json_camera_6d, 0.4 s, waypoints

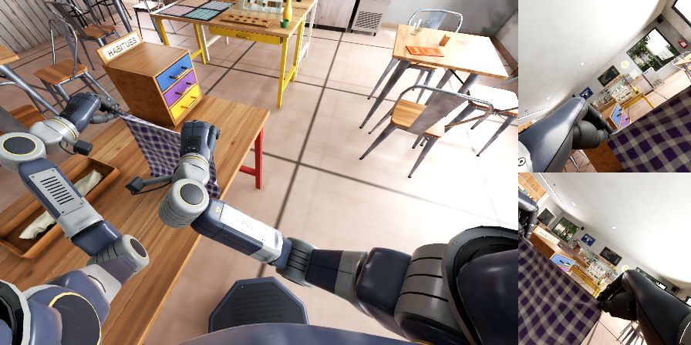R -155 -92 516, -3 -17 99, -3 -99 -17, 0, tips 15 47 124, 24 54 127, 2 48 126, -12 45 120, -27 49 109. L -422 -178 577, 16 -15 97, -17 97 18, 0, tips 10 -47 123, 21 -49 125, 3 -53 127, -11 -44 120, -28 -49 109. Base. Head -6 54. Camera 661, 0 -58 -81
{"right": {"position": [-0.155, -0.092, 0.516], "rotation": [-0.999, 0.036, -0.025, -0.032, -0.986, -0.167], "gripper": 0.000, "thumb": [0.015, 0.047, 0.124], "index": [0.024, 0.054, 0.127], "middle": [0.002, 0.048, 0.126], "ring": [-0.012, 0.045, 0.120], "little": [-0.027, 0.049, 0.109]}, "left": {"position": [-0.422, -0.178, 0.577], "rotation": [0.973, 0.190, -0.134, -0.165, 0.970, 0.179], "gripper": 0.000, "thumb": [0.010, -0.047, 0.123], "index": [0.021, -0.049, 0.125], "middle": [0.003, -0.053, 0.127], "ring": [-0.011, -0.044, 0.120], "little": [-0.028, -0.049, 0.109]}, "base": [0.000, 0.000, 0.000], "head": [-0.098, 0.949]}

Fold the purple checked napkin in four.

{"right": {"position": [-0.141, -0.104, 0.555], "rotation": [-0.999, 0.040, -0.027, -0.034, -0.977, -0.211], "gripper": 0.000, "thumb": [0.019, 0.076, 0.110], "index": [0.019, 0.032, 0.117], "middle": [0.004, 0.038, 0.121], "ring": [-0.012, 0.045, 0.120], "little": [-0.027, 0.049, 0.109]}, "left": {"position": [-0.412, -0.190, 0.615], "rotation": [0.972, 0.193, -0.136, -0.173, 0.974, 0.145], "gripper": 0.000, "thumb": [0.019, -0.073, 0.110], "index": [0.019, -0.034, 0.119], "middle": [0.005, -0.042, 0.121], "ring": [-0.011, -0.044, 0.120], "little": [-0.028, -0.049, 0.109]}, "base": [0.000, 0.000, -0.001], "head": [-0.097, 0.949]}
